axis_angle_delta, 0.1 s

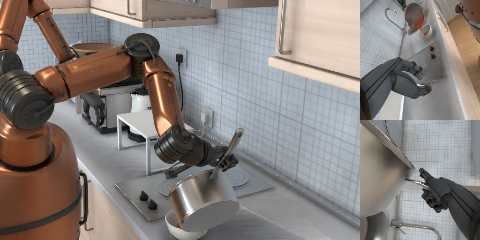R 487 -413 254, 55 -38 -74, 76 60 25, 0, tips 54 80 67, 19 35 53, 4 35 50, -10 35 46. L 335 220 227, 0 0 -100, -51 86 0, 24, tips 13 -21 104, 20 -58 105, 5 -57 105, -8 -34 55. Camera -174 -1294 776, 47 82 -32, 87 -49 1

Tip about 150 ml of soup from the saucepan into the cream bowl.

right position: -0.1 0.2 0.4; rotation: -0.08 1.00 0.00 0.5; thumb: -0.1 0.0 0.0; index: 0.0 0.2 -0.4; middle: 0.0 0.2 -0.3; ring: 0.0 0.1 -0.2
left position: -0.1 0.0 0.0; gripper: 2.4; thumb: 0.0 0.0 0.0; index: 0.0 -0.1 0.0; middle: 0.0 0.0 0.0; ring: 0.0 0.0 -0.1
